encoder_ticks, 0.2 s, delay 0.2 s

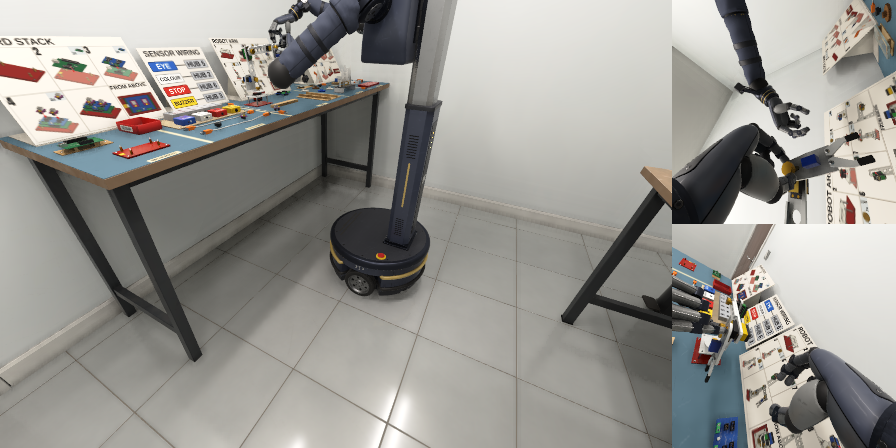R joints 80 36 -63 65 100 -60 -33, 700 -160 1103, 15 21 -97, 56 79 25, 34, tips 15 23 124, 23 71 125, 6 71 125, -10 40 66, -21 39 60. L joints 47 26 -72 104 -62 -40 43, 612 -26 1082, 100 1 0, -1 84 -55, 5, tips 15 -32 124, 16 -61 124, 6 -44 70, -9 -40 62, -21 -39 56. Torso joints 729. Base. Camera -370 1203 1127, 39 -74 -55, -88 -48 2
2956,2457,1332,2793,3183,1363,1670,34,15,23,124,23,71,125,6,71,125,-10,40,66,-21,39,60,2578,2345,1227,3233,1343,1593,2537,5,15,-32,124,16,-61,124,6,-44,70,-9,-40,62,-21,-39,56,729,0,0,2048

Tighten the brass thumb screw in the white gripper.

2956,2459,1332,2794,3184,1362,1670,34,15,23,124,23,70,125,6,71,125,-10,40,66,-21,39,60,2932,2386,956,3315,1926,1516,1959,0,17,-50,118,19,-46,119,6,-44,66,-9,-40,58,-21,-40,53,728,0,0,2048
